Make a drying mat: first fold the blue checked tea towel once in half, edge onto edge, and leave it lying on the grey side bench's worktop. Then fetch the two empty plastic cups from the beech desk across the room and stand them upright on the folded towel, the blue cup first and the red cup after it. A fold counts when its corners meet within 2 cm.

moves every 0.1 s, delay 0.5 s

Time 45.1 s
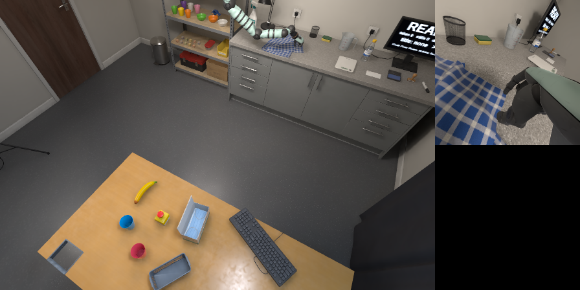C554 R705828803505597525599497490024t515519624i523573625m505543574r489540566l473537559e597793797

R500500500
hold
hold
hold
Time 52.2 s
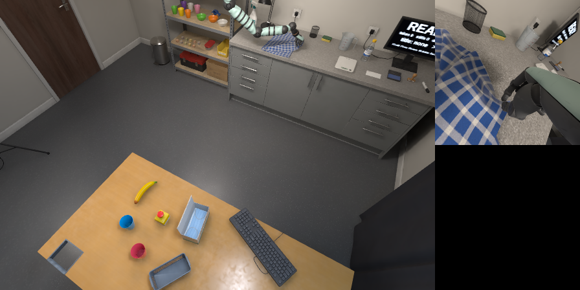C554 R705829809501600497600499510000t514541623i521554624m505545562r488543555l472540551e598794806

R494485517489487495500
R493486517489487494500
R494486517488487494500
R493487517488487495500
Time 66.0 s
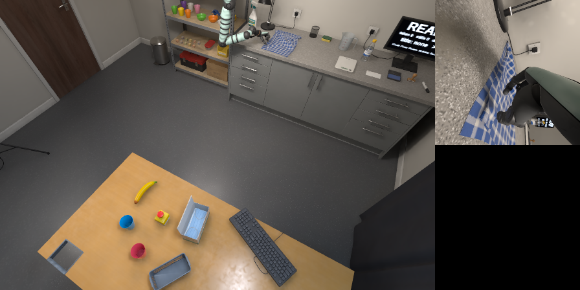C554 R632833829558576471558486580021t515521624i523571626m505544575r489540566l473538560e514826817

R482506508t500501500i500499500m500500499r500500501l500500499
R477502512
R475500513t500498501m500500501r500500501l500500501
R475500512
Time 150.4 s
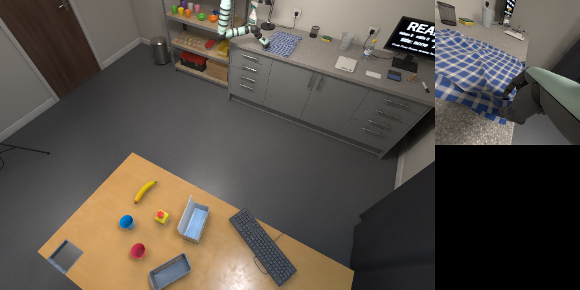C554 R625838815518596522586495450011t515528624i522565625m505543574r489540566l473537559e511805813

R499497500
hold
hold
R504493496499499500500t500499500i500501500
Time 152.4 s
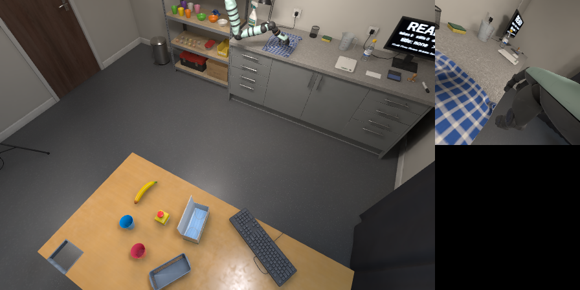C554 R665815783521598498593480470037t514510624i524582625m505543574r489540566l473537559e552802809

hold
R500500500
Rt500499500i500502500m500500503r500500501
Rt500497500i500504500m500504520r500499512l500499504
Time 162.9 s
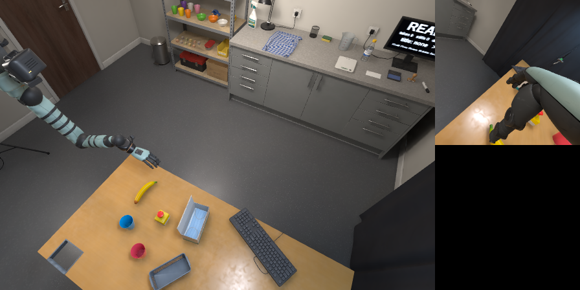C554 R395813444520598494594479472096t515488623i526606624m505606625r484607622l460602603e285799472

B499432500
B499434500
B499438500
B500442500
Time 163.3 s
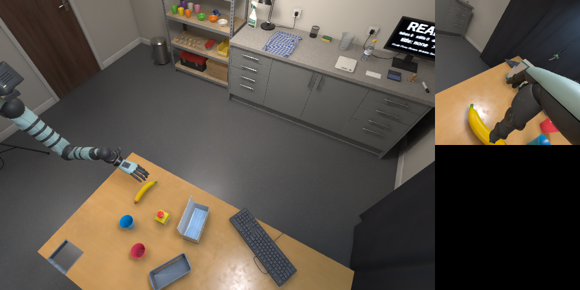C554 R382813420520598494594479472096t515488623i526606624m505606625r484607622l460602603e271799449

B500446500
B499452500
B499460500
B499468500
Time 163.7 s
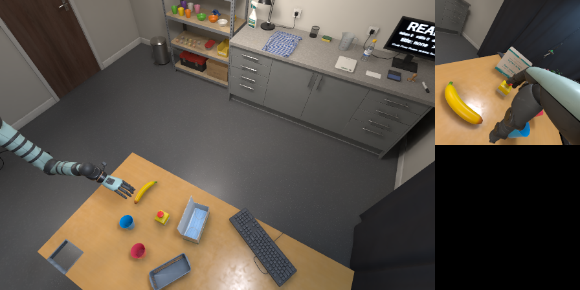C554 R366813394520598494594479472096t515488623i526606624m505606625r484607622l460602603e256799423

B500476500
B500485500
B500494500
hold
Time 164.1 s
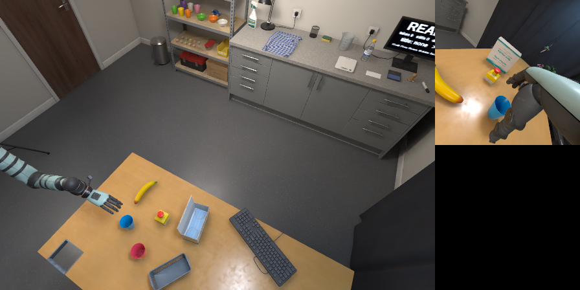C554 R354813373520598494594479472096t515488623i526606624m505606625r484607622l460602603e244799402

hold
hold
hold
R507504499501500502500
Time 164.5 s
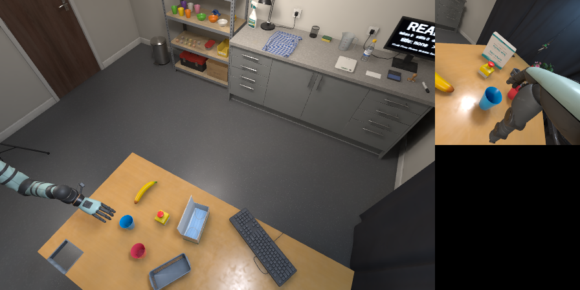C554 R348813364520598494594479472096t515488623i526606624m505606625r484607622l460602603e238799392

R515509497501500504500
R526514494501499505500
R532520494502499507500
R537522492503500509500
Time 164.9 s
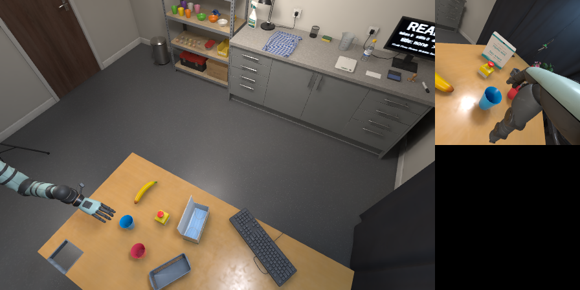C554 R348813364520598494594479472096t515488623i526606624m505606625r484607622l460602603e238799393

R537524492503500509500
R529528494502499507500
R518532497501499504500
R508533499
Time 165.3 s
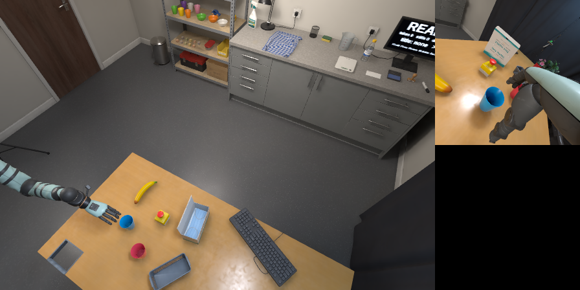C554 R356819362513599496595486473096t515488623i526606624m505606625r484607622l460602603e244796391

R502531499500500500500
R499526500
R500517500
R500509500
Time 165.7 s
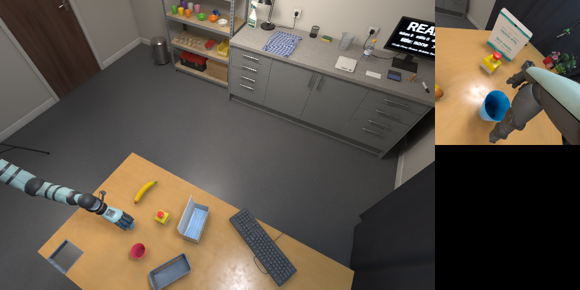C554 R370830360500600500596500473096t515488623i526606624m505606625r484607622l460602603e262784386

R500503500
hold
hold
Rt500506501i500498500m500498500r500498500l500499501
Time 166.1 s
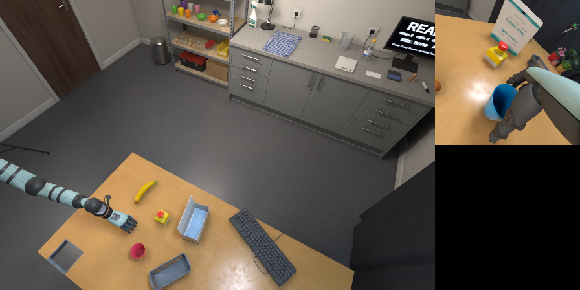C554 R371843360500600500596500473096t515488623i526606624m505607625r484607622l460602603e265781385

Rt500510501i499495501m500494500r500495500l501496502
Rt500512501i499493501m500491500r501492500l501494503
Rt500511500i499491500m500490500r501490500l501493503
Rt500511500i499490500m500489500r501489500l501494503
Rt500506500i499490500m500489500r501489500l501494502
Rt500505500i499494500m500494500r501490500l501493502
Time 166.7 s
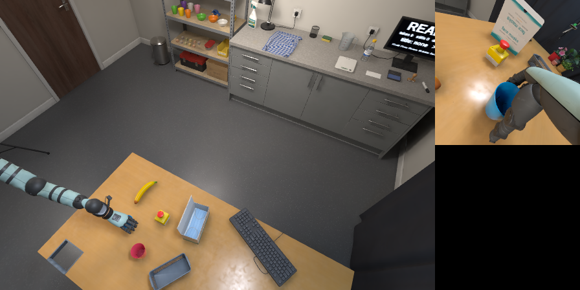C554 R371844360500600500596500473096t515489623i526605625m505606625r484606622l460602603e265781385

Ri499495500m500500501r500496500l502492502
Rt500504500i500499500m500499500r500496500l501494501
Rt500508500i500498500m500498500
Ri500497500
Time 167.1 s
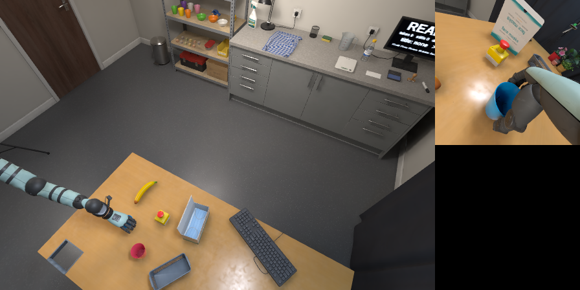C554 R371844360500600500596500473074t515504624i525593625m505594625r485594622l462594607e265781385

hold
hold
R500491500t501507500
R500480500
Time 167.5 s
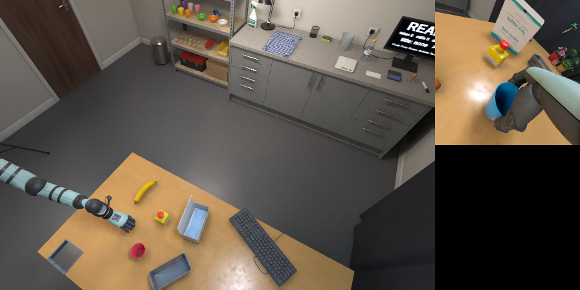C554 R371844360500600500596500473067t515507624i524588625m505590626r486585622l464585610e265781385

R501468500
R501460500
R500456500
R500458500
R500467500
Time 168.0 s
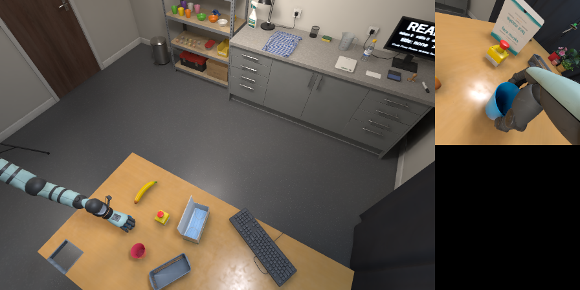C554 R371843360500600500596500473066t515508624i524589625m505590625r486584622l464584610e265781385

R501477500
R500489500
hold
hold
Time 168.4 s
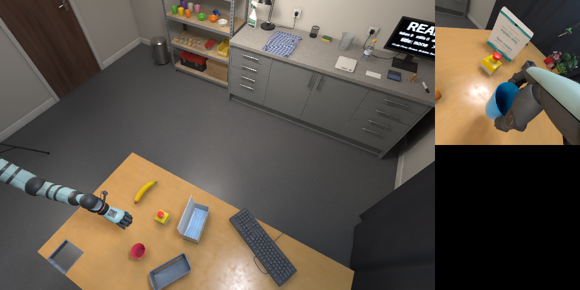C554 R371826360500600500596500473066t515508624i524589625m505590625r486583622l464584610e264781385

R500500500
B500501500
B500506500
B501516500
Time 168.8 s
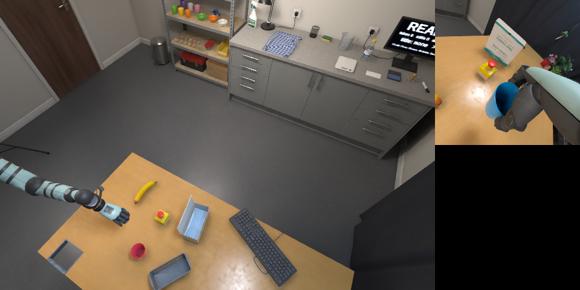C554 R371816360500600500596500473066t515508624i524589625m505590625r486583622l464584610e266780385

B501528500
B502539501
B502548501
B502556500
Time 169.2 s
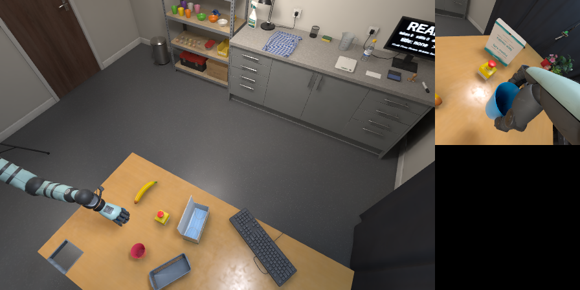C554 R371816360500600500596500473066t515508624i524589625m505590625r486583622l464584610e266780385

B503561500
B503563501
B503564501
B503563501
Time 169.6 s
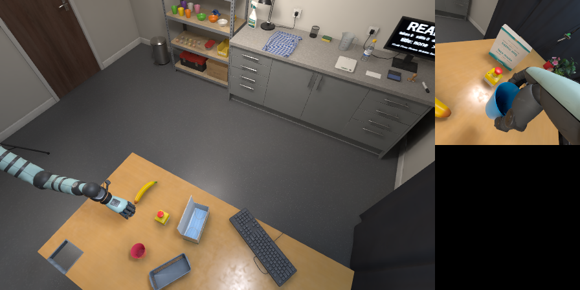C554 R378816372500600500596500474066t515508624i524589625m505590625r486583622l464584610e272780394

B502559500
B502553500
B502546501
B502538501
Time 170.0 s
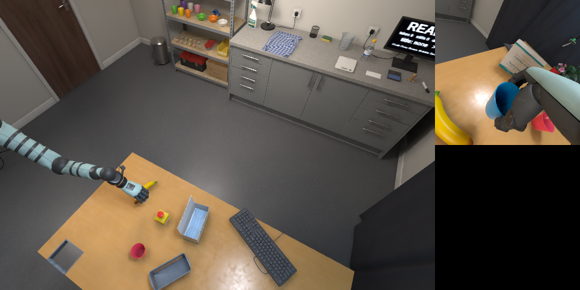C554 R393816395500600500596500474066t515508624i524589625m505590625r486583622l464584610e286780417

B501528500
B501516500
hold
B500502500
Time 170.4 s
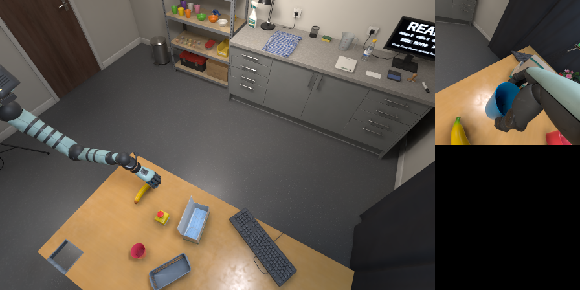C554 R407816417500600500597500474066t515508624i524589625m505590625r486583622l464584610e300780439

B500506500
B500512500
B500517500
B500521500
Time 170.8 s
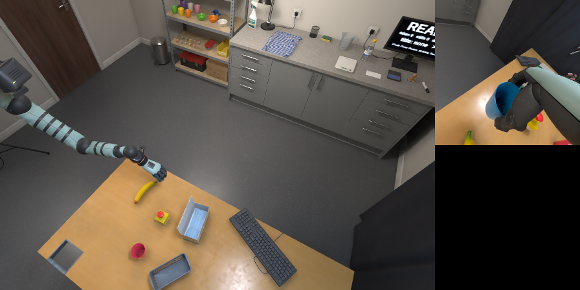C554 R413816426500600500597500474066t515508624i524589625m505590625r486583622l464584610e307780450

B500525500
B500530500
B500534500
B500537500
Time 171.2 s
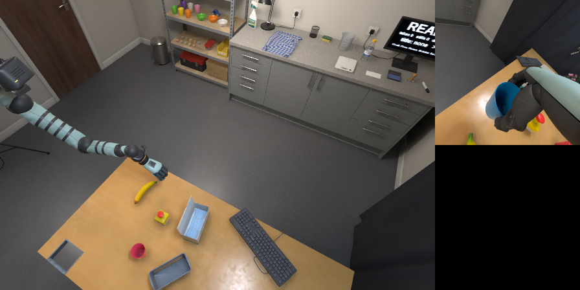C554 R414816429500600500597500474066t515508624i524589625m505590625r486583622l464584610e308780453

B500540500
B500544499
B500548499
B500551500
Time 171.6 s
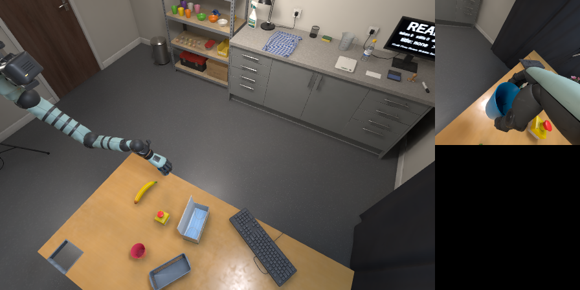C554 R420816439500600500597500474066t515508624i524589625m505590625r486583622l464584610e314780462

B500554500
B500557500
B500559500
B500562500
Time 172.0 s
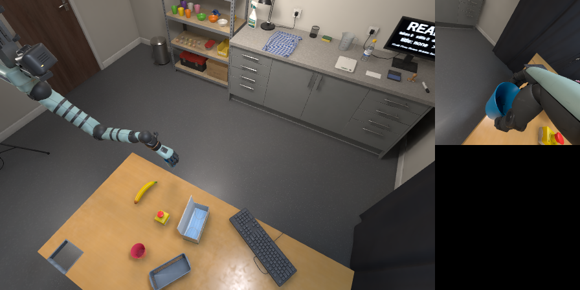C554 R429816455500600500596500474066t515508624i524589625m505590625r486583622l464584610e322780477

B500564500
B500567500
B500568500
B500570500
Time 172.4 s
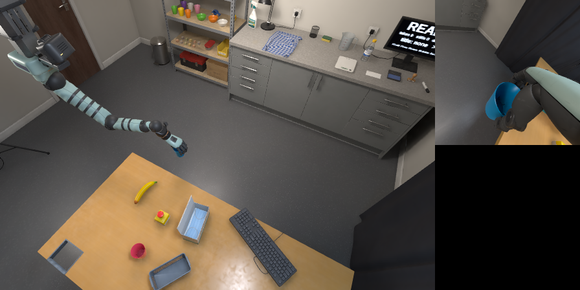C554 R441816476500600500596500474066t515508624i524589625m505590625r486583622l464584610e334780498

B500571500
B500573499
B500573499
B500574500
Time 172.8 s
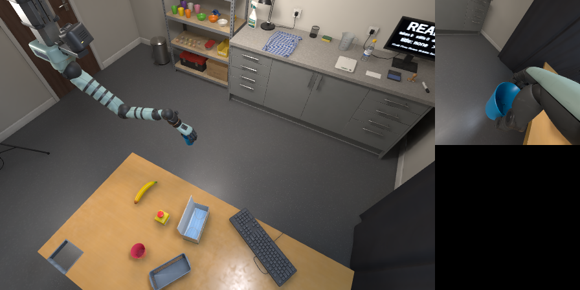C554 R456816501500600500597500474066t515508624i524589625m505590625r486583622l464584610e348780523

B500574500
B500574500
B500574500
B500573500
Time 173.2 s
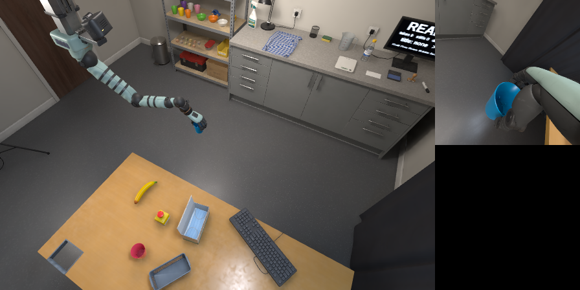C554 R471816529500600500596500474066t515508624i524589625m505590625r486583622l464584610e364780550

B500572500
B500571500
B500570499
B500568499
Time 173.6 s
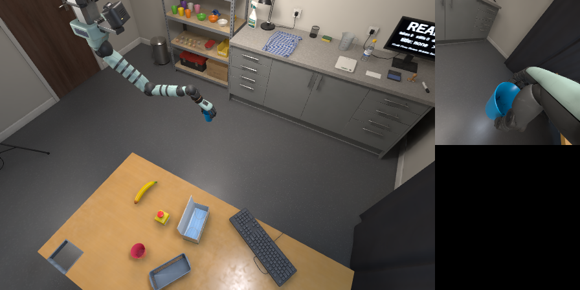C554 R488816558500600500596500474066t515508624i524589625m505590625r486583622l464584610e380780579

B500566500
B500565500
B500562500
B500560500
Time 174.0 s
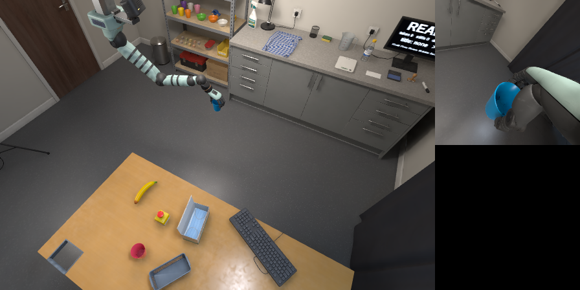C554 R504816585500600500596500474066t515508624i524589625m505590625r486583622l464584610e396780607

B500557500
B500554500
B500550500
B500547500
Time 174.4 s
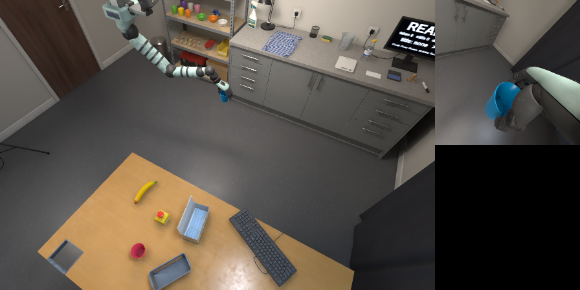C554 R518816611500600500596500473066t515508624i524589625m505590625r486583622l464584610e411780633

B500544500
B500541500
B500536500
B500532499
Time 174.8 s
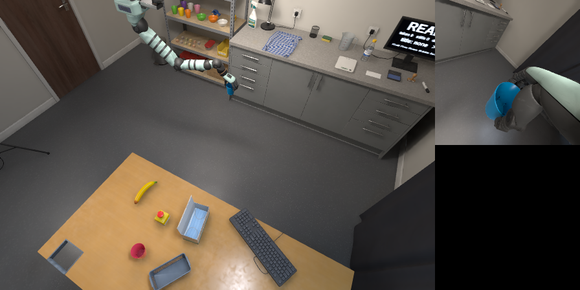C554 R530816632500600500596500473066t515508624i524589625m505590625r486583622l464584610e424780655

B500529499
B500525500
B500520500
B500515500
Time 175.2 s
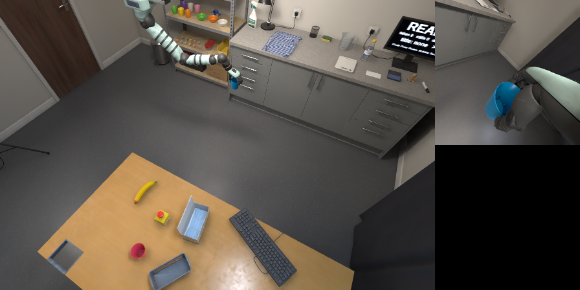C554 R540816649500600500596500473066t515508624i524589625m505590625r486583622l464584610e434780672

B500511500
B500507500
hold
B500503500
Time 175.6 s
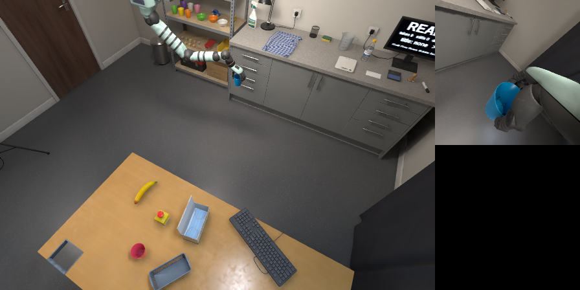C554 R546816659500600500596500473066t515508624i524589625m505590625r486583622l464584610e440780683

B501508500
B502515500
B503521500
B504526500
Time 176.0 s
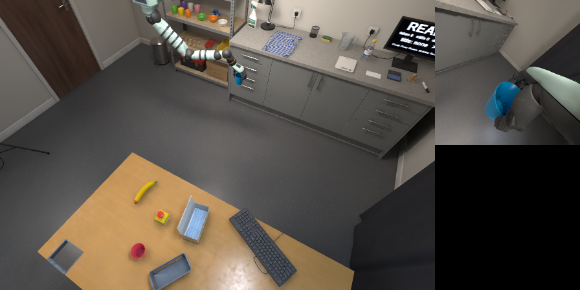C554 R548816663500600500596500473066t515508624i524589625m505590625r486583622l464584610e443780688

B504531500
B505536500
B506542500
B506546499
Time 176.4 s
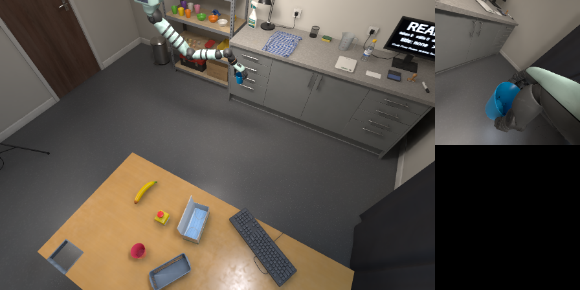C554 R551816666500600500596500473066t515508624i524589625m505590625r486583622l464584610e445780690

B507550499
Rt502506500 B507554499
B508558500
B508562500
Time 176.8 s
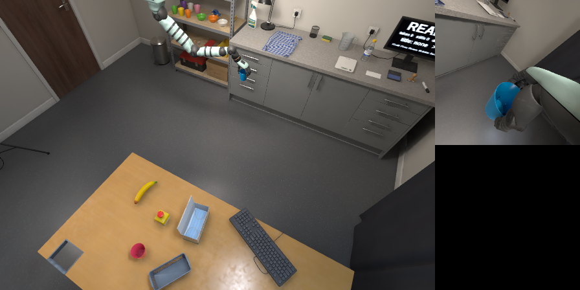C554 R560816678500600500596500473066t515508624i524589625m505590625r486583622l464584610e453780701

B509564500
B509566499
B509569499
B510570499
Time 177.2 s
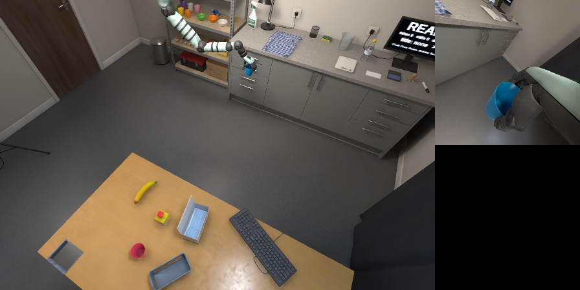C554 R574816696500600500596500473066t516508624i524589625m505590625r486583622l464584610e467780718

Rt499506500 B510571500
B510572500
B510572499
B510571499
